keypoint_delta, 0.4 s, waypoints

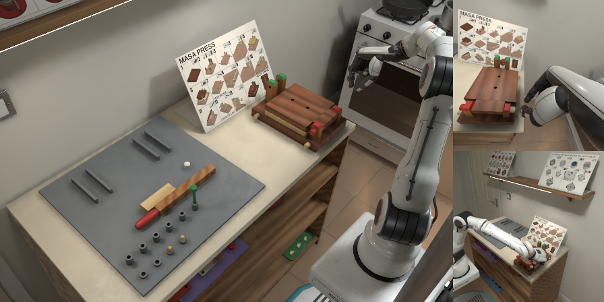R 473 891 1234, -31 94 -14, -47 -2 88, 0, tips 22 49 174, 23 80 175, 9 62 102, -14 58 91, -31 56 82. Base. Camera 1070, 0 71 71, 100 -1 0

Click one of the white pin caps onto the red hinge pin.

R526530496463489510444472528t499492502i498511503m500500504r500499503l500500503 B500500500
